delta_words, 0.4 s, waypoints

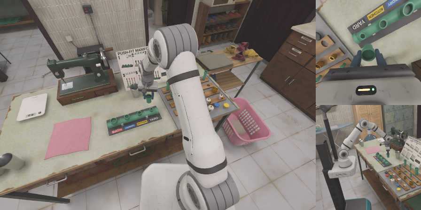R -59 661 587, 0 100 -1, -100 0 6, 40. Camera 805, 0 78 62, 100 0 0

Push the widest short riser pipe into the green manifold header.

R left 127 up 16 near 74 tipaway 0 close 10
